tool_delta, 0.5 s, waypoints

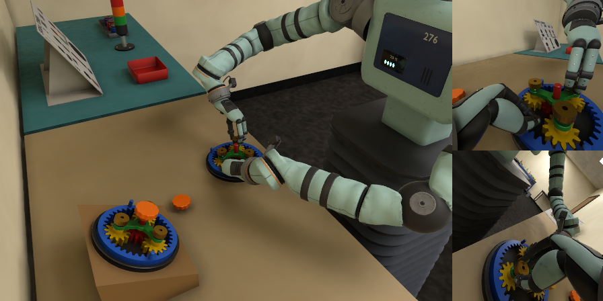R 29 565 821, 7 99 -11, 56 -13 -82, 19, tips 10 23 104, 18 55 106, 3 53 105. L 23 606 731, 9 73 68, 99 1 -14, 0, tips 18 -33 104, 15 -42 103, 5 -36 57. Base. Camera 620, 0 60 80, 100 0 0

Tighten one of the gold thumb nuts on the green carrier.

R502500501499485609481t505514497i499489497m501496499 L494502508499500499500t496501500i499495502m500500503 B500500500
